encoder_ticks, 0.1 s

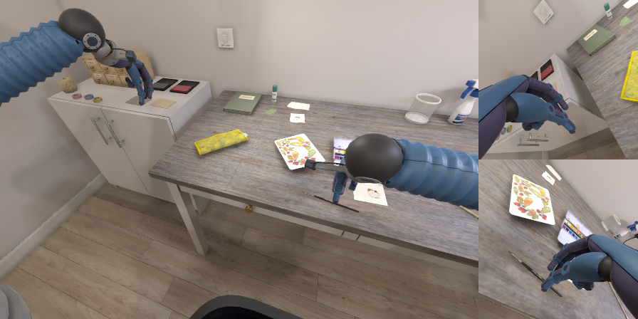R joints 86 41 -82 134 48 -101 94, 561 -76 49, -4 0 -100, 99 -13 -5, 18, tips 15 25 145, 24 58 142, 7 58 142, -9 31 71. L joints 80 86 -54 116 72 -77 41, 632 572 221, 0 0 -100, -98 -20 0, 24, tips 15 -22 144, 23 -62 142, 6 -61 142, -9 -32 70. Torso joints 227. Camera 145 34 521, 67 29 -68, 35 -94 -5
3024,2511,1117,3577,2591,900,3123,18,15,25,145,24,58,142,7,58,142,-9,31,71,2955,3029,1431,3368,2864,1170,2516,24,15,-22,144,23,-62,142,6,-61,142,-9,-32,70,227

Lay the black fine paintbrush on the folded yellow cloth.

3016,2509,1111,3574,2579,903,3124,16,15,27,145,23,58,142,6,56,141,-9,31,69,2955,3029,1431,3367,2864,1170,2516,24,15,-22,144,23,-61,142,6,-61,142,-9,-32,70,227
